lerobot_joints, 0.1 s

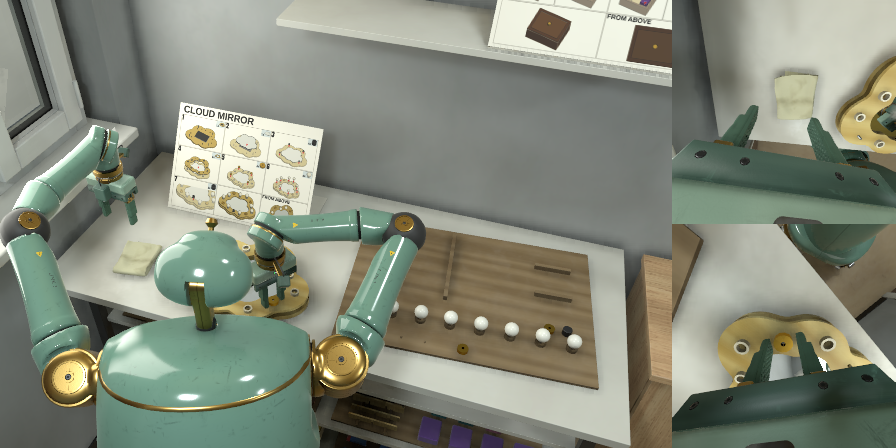R joints 136 34 -98 123 -102 101 -159, 453 -108 54, 0 0 -100, -56 83 0, 34. L joints 147 28 -125 61 -91 111 -39, 674 269 141, 0 -1 -100, -46 -89 0, 70. Torso joints 104. Base. Camera -585 -162 1163, 76 -7 -65, -7 -100 2
{"right_j1.pos": 135.9, "right_j2.pos": 34.3, "right_j3.pos": -98.4, "right_j4.pos": 123.2, "right_j5.pos": -102.0, "right_j6.pos": 101.0, "right_j7.pos": -159.1, "right_grip.pos": 31, "left_j1.pos": 147.0, "left_j2.pos": 27.7, "left_j3.pos": -125.2, "left_j4.pos": 61.0, "left_j5.pos": -91.2, "left_j6.pos": 110.7, "left_j7.pos": -39.4, "left_grip.pos": 63, "t1.pos": 104.3, "forward.pos": 0.0, "left.pos": 0.0, "turn_left.pos": 0.0}

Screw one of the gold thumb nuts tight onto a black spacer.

{"right_j1.pos": 135.8, "right_j2.pos": 34.2, "right_j3.pos": -98.4, "right_j4.pos": 123.3, "right_j5.pos": -102.0, "right_j6.pos": 101.0, "right_j7.pos": -159.0, "right_grip.pos": 28, "left_j1.pos": 147.0, "left_j2.pos": 27.7, "left_j3.pos": -125.2, "left_j4.pos": 61.0, "left_j5.pos": -91.2, "left_j6.pos": 110.7, "left_j7.pos": -39.4, "left_grip.pos": 63, "t1.pos": 104.2, "forward.pos": -0.1, "left.pos": 0.0, "turn_left.pos": 0.0}
